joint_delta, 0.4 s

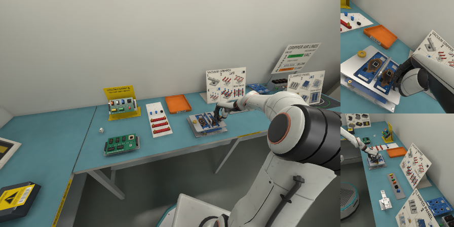R joints 7 19 100 29 43 -78, 691 30 78, 1 1 -100, 85 53 1, 3, tips 21 54 177, 34 78 178, 10 78 177, -14 57 93, -30 56 85. Torso joints 474. Base. Head 18 42. Camera 20 184 667, 71 23 -67, 31 -95 0

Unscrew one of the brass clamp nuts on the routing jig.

R533544436477536483501t500500500i500500500m499501502l500500500 B500500499
